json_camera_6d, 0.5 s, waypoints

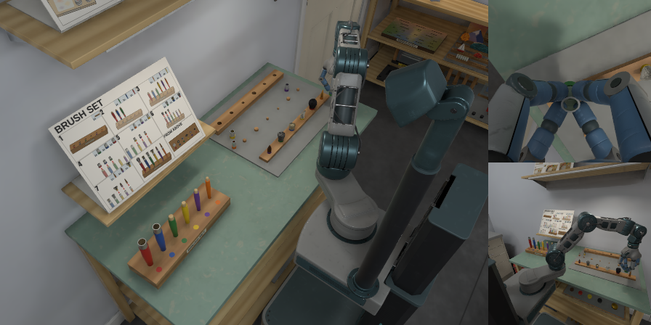R 364 -304 1648, -1 64 77, -96 -22 18, 14, tips 0 -16 156, 17 0 156, 0 18 156, -16 0 156. Base. Camera 1184, 0 -65 -76
{"arm": {"position": [0.364, -0.304, 1.648], "rotation": [-0.283, 0.733, -0.618, -0.959, -0.220, 0.178], "gripper": 0.014, "thumb": [0.000, -0.016, 0.156], "index": [0.017, 0.000, 0.156], "middle": [0.000, 0.018, 0.156], "ring": [-0.016, 0.000, 0.156]}, "base": [0.000, 0.000, 0.000]}

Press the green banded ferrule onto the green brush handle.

{"arm": {"position": [0.313, -0.257, 1.574], "rotation": [-0.044, 0.759, -0.649, -0.999, -0.033, 0.029], "gripper": 0.000, "thumb": [0.000, 0.003, 0.145], "index": [-0.010, 0.000, 0.139], "middle": [0.000, -0.011, 0.137], "ring": [0.012, 0.000, 0.138]}, "base": [0.000, 0.000, 0.000]}
